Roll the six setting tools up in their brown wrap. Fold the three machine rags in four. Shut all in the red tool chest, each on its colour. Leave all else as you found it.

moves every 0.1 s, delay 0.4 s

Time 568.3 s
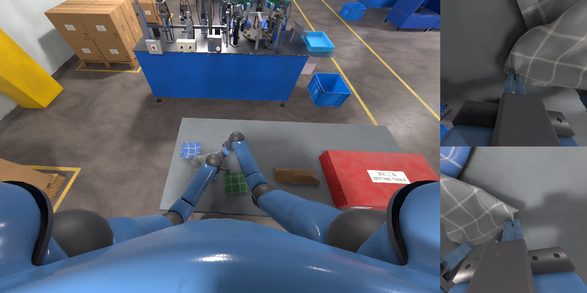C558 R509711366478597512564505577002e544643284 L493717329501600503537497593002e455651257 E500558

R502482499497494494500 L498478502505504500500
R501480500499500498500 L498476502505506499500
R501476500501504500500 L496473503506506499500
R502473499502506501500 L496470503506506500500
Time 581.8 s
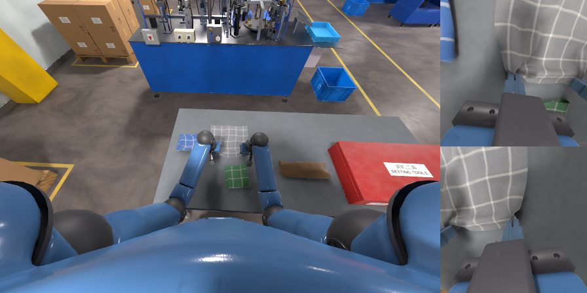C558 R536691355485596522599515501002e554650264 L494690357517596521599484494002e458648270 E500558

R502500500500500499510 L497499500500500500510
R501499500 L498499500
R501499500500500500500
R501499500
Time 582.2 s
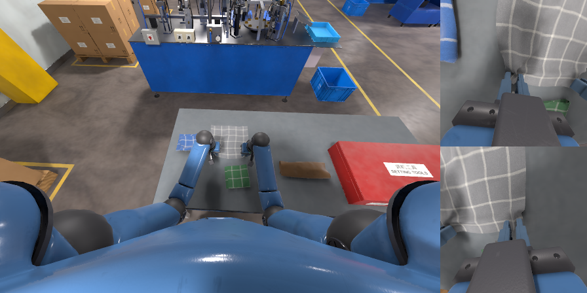C558 R537691355485596522599515501014e554650264 L493690357517596521599484494014e457648270 E500558

hold
hold
hold
hold
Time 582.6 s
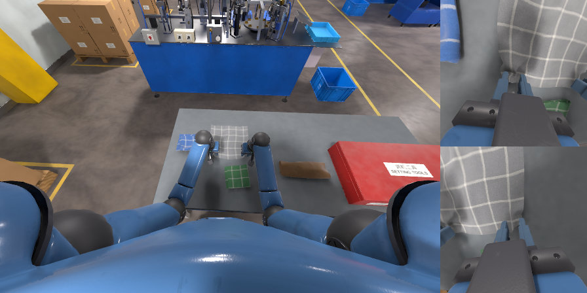C558 R538690355485596522599515501024e554650264 L493690357517596521599484494025e457648270 E500558

R502488499500500500503 L498488499500500500503
R503477498500501500506 L496477498500500501506
R504476499499503501500 L495476499500503501500
R506480500498506501507 L496481500500506502507
R506486502497512501500 L497487503500511503500
R505491505496516501500 L497491505499515504500
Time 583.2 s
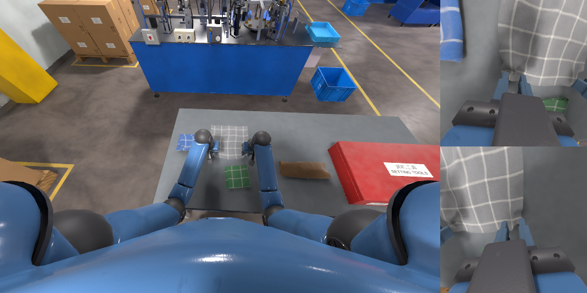C558 R538687355485596522599515501024e554650264 L492686357517596521599484494025e457648270 E500558

R504493509495517501500 L496494507499516505500
R504495510495517501500 L496496510500516505500
R504496512496517501500 L497497512500516504500
R504496513496517501503 L498496513499516504503
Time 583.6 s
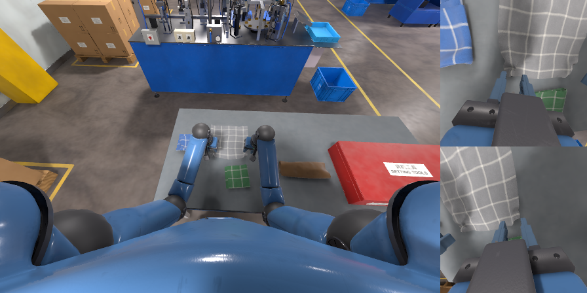C558 R540679355487597521598516487031e554649268 L490679357516597519597488481032e457647273 E500558

R503497513495517501500 L499497514500516505500
R503498514495517501504 L499498514500517505504
R503498514496517501500 L499498514500517505500
R502498513496517501500 L499498514500516504500
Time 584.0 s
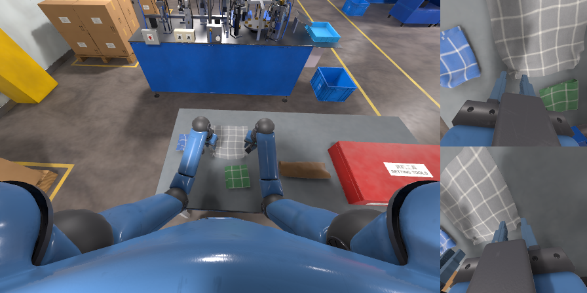C558 R542677360490598517590516460031e554647275 L489677362513598515590494457032e459645279 E500558

R501499512496517501500 L500499513500516504500
R501500511497517501500 L500500511499516504500
R501501510497517500500 L500501510499517503500
R500503510497517499500 L500502511499517502500
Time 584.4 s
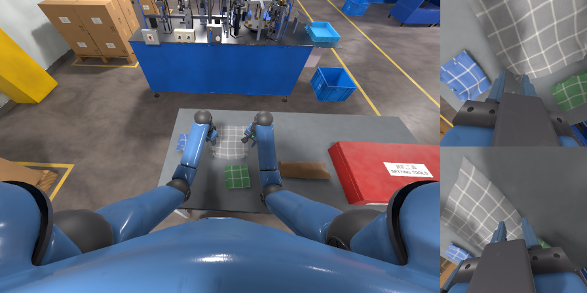C558 R543676366493599512576513437035e553644283 L488676368509599511576500435036e461641287 E500558

R499504510498518499500 L500504511499517502500
R499505510498518500500 L500505510499517503500
R499506510497517500500 L501506509499517503500
R499508510497517499500 L501508509499518502500
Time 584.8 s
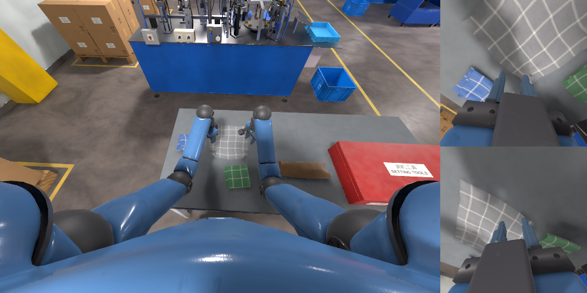C558 R543676372495600508556510418035e553641290 L488677373507599508557503418036e462637293 E500558

R498509510498517499500 L501508510498518502500
R498509510498517500500 L501508509498517503500
R498508509498516500500 L502509509499515502500
R498507507498514500500 L502509508500513502500
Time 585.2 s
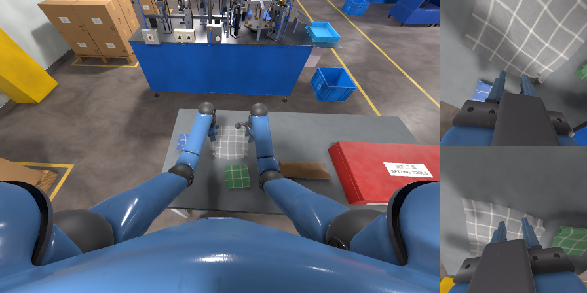C558 R543679376497600505532505405035e552637295 L489679378504600504533503406036e464633298 E500558

R498507505498511500500 L501506506500511502500
R498504503499508500500 L500504503500508501500
R499502501 L500502502500504500500
hold
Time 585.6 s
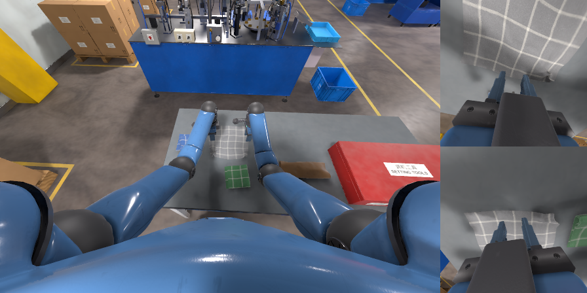C558 R542683381499600501507501400035e551634300 L489684382502600501508500400036e465628304 E500558

R500499500
L500500499
R500500500
R499503500 L499503499
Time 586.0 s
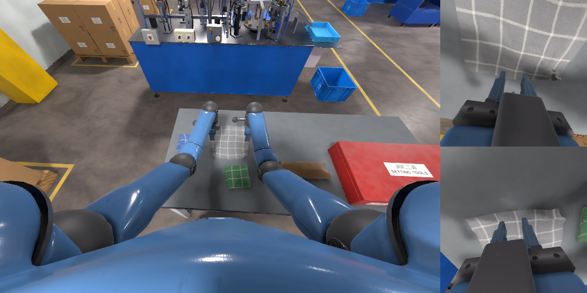C558 R541685382499600500497500400035e550632302 L489685384500600500498500400036e466625306 E500558

R499507499 L498507499
R499510498 L497510498
R499512498500500499500 L497511497
R499511498 L497511497
R498510499 L498510498499500500500
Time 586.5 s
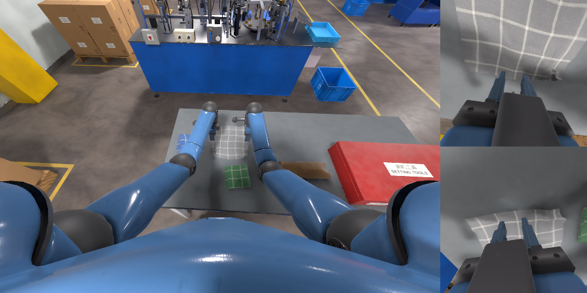C558 R541686382499600500497500400035e550632303 L489686383500600500498500400036e466625306 E500558

R499508499 L498507498
R499505499 L498505499
hold
hold
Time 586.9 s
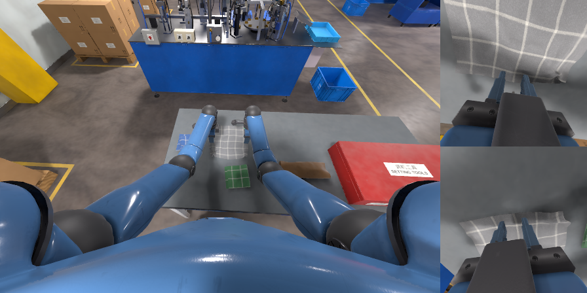C558 R541691381500600500497500400035e550632302 L488691382500600500498500400036e466626305 E500558

hold
R500500499 L500501500
R500502499 L500502500
R500503500 L500502500
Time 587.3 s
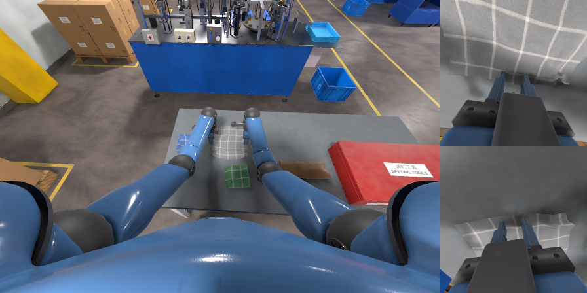C558 R540693381500600500497500400035e550632302 L487694382500600499498499400036e465626305 E500558

R500503500 L500503500
R500503500 L500503500
R500503500 L500504499
R500504500
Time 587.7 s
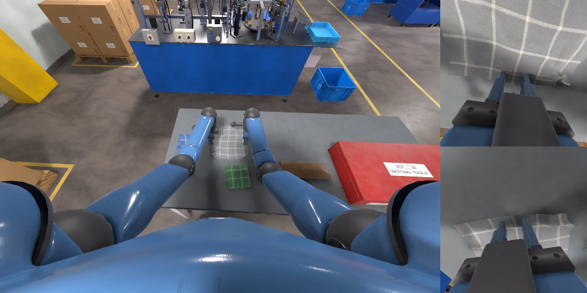C558 R540694381500600500497500400035e550633301 L487694382500600499498499400036e465626306 E500558

hold
R500504500499500500496 L500503500500500500496
R501504500
R501503500 L501504499
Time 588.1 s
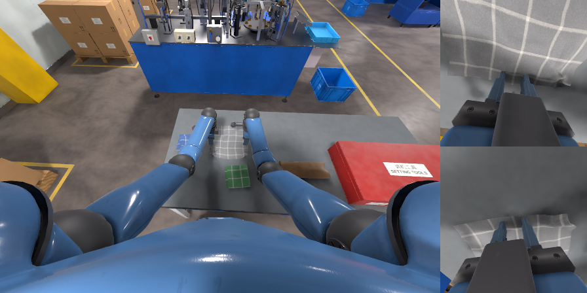C558 R540695382500600500497500400035e550632302 L487694383500600500498500400036e465626306 E500558

hold
hold
hold
R500504500 L500503500
hold
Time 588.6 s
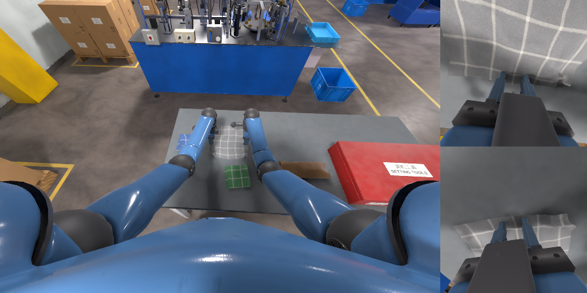C558 R540694382500600500497500400035e550632303 L488694383500600500498500400032e466626306 E500558

L500504500
R501503500
hold
hold
R500504500
hold
L500503500
hold
L501504500
R501503500
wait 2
R500504500
L500503500
hold
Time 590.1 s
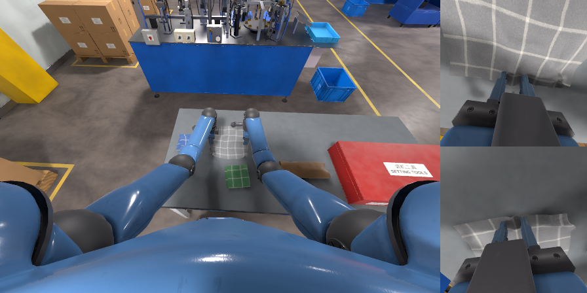C558 R541694382500600500497500400032e550632303 L488694383500600500498500400032e466626306 E500558

L500504500
hold
R501503500
hold
R500504500
hold
hold
hold
hold
L500503500
hold
R501503500 L500504500
hold
hold
R500504500
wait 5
R500503500
hold
R500504500
L500503500
hold
L500504500
hold
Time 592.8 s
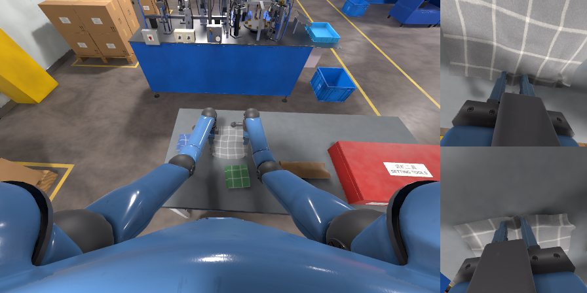C558 R540694382500600500497500400031e550632303 L488694383500600500498500400032e466626306 E500558

R500503500500500500495 L500504500499500500495
hold
R500504500 L500504500500500500500
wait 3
R500503500500500501496 L500503499500500500495
L500504499
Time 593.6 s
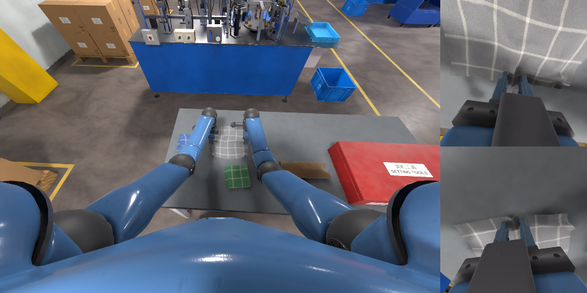C558 R540694382500600500497500400027e550632302 L488694383500600500498500400027e466626307 E500558

R501504500
hold
hold
hold
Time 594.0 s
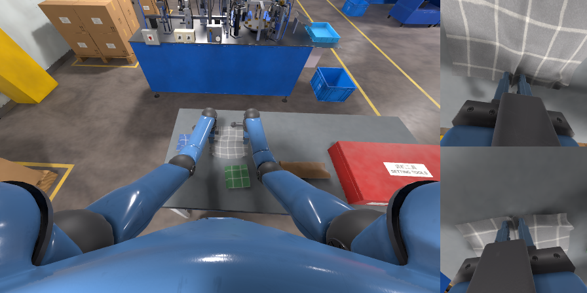C558 R540694381500600500497500400023e550632302 L488694383500600500498500400022e466626306 E500558

hold
R500503500
hold
R500504500
hold
hold
hold
hold
R501503500
hold
R500504500
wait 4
R500503500
hold
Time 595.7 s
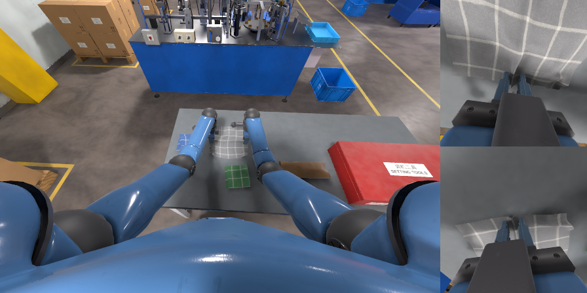C558 R540694382500600500497500400023e550632302 L488694383500600500498500400022e466626306 E500558

hold
R500504500
hold
hold
hold
hold
R500503500
hold
R500504500
hold
hold
hold
R500503500
hold
R500504500
hold
hold
hold
hold
R500503500
hold
hold
R500504500
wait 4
R500503500499500500495 L500504500499500500496
hold
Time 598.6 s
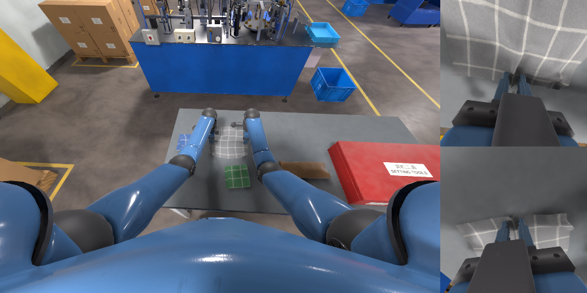C558 R540694382500600500497500400023e550632302 L488694383500600500498500400022e466626306 E500558

R500504500500500500500
hold
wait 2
R500503500500500500496 L500503499500500500495
L500504499
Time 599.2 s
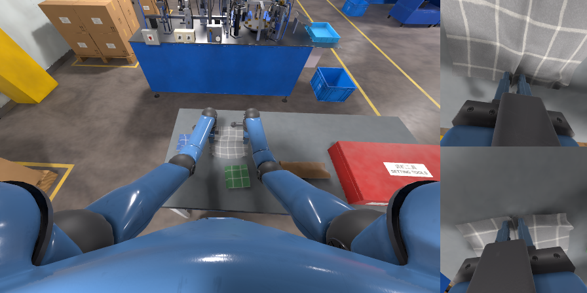C558 R540694382500600500497500400018e550632303 L488694383500600500498500400018e466626307 E500558

R500504500
hold
hold
hold
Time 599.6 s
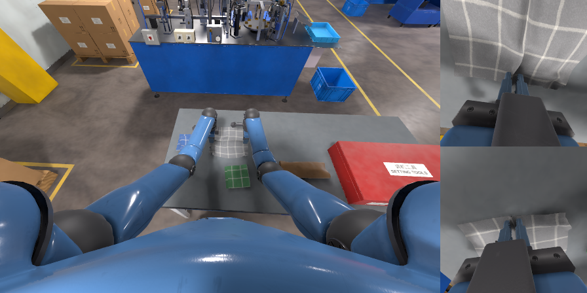C558 R540694382500600500497500400014e550632302 L488694383500600500498500400013e466626306 E500558

hold
R500503500
hold
hold
R500504500
hold
hold
hold
hold
R500503500
hold
R500504500
hold
hold
hold
hold
R500503500
hold
R500504500
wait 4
